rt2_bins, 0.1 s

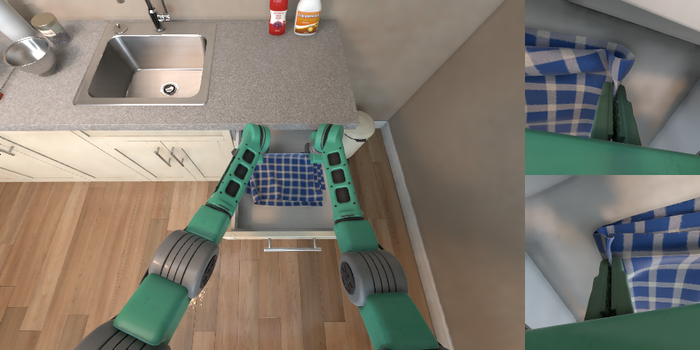R 640 -207 26, 26 0 -97, -97 -1 -26, 2. L 638 21 25, 26 0 -97, 97 0 26, 3. Base. Head 0 69. Camera 256 0 770, 36 0 -93, 0 -100 0

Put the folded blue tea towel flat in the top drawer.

0 128 128 129 128 128 128 183 128 128 129 128 128 128 181 128 128 128 128 128
